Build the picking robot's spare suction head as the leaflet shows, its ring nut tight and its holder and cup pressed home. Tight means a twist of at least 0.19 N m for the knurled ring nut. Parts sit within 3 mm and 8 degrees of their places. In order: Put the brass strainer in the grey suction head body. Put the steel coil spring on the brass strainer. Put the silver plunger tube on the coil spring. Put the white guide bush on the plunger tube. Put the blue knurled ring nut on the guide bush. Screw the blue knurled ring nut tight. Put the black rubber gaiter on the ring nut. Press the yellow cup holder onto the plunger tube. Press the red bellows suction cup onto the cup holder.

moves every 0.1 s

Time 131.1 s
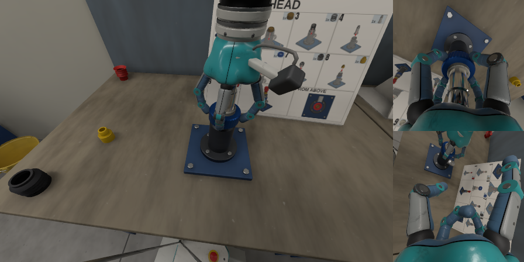C548 R565502296439571536551500586056t500465623i587500615m500534623r517500579e640457219 L512542304500600501456501410055t500534623i534500623m500466622r466500623e444470318 E516548

L500499499500556499500
L500499499500556500500
L500499499500556500500
L500499499500552500500i488501497r511501497
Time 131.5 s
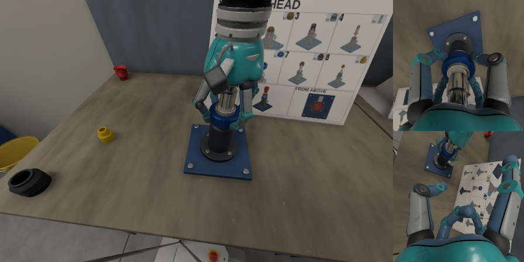C548 R565502296439571536551500586056t500465623i587500615m500534623r517500579e640457219 L512542304500600501404500471055t500534623i534500623m500466622r466500623e444468318 E516548

L500499499500533500500i488501497r511501497
Li488501497r511501497
L500499499499502500500i488501497r510501497
Li488502497r510502497
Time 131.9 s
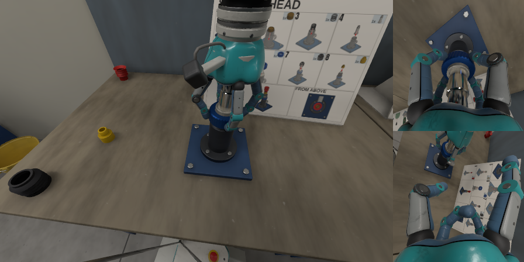C548 R565502296439571536551500586056t500465623i587500615m500534623r517500579e640457219 L512542304500600500400500490055t500534623i534500623m500466622r467500622e445467318 E516548

L500499499500500500500i488502497r510502497
Lt500494499i491501498m500508498r508501498
L500499499500499500500t500498500i497500500m500503500r503500500
L500499499500497500500t500501500i501500500m500499500r499500500
